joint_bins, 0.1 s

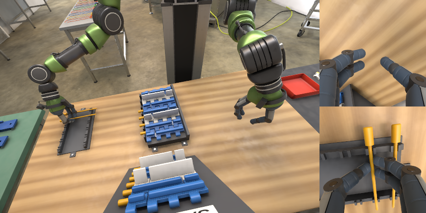R joints 41 14 66 34 -65 108, 474 -499 31, -8 -3 -100, -93 -35 9, 3, tips 0 -11 146, 12 9 146, -12 9 146. L joints 0 -7 105 -30 -81 -119, 443 265 122, -4 -7 -100, 49 87 -9, 25, tips 0 22 145, 12 -20 146, -12 -21 147. Torso joints 793. Base. Camera 791 58 576, -61 -20 -77, -19 98 -10

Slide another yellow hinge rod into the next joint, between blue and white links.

128 128 128 128 128 128 0 128 128 128 128 128 128 128 128 128 128 128 128 128 128 128 51 128 128 128 128 128 128 128 128 128 128 128 128 128
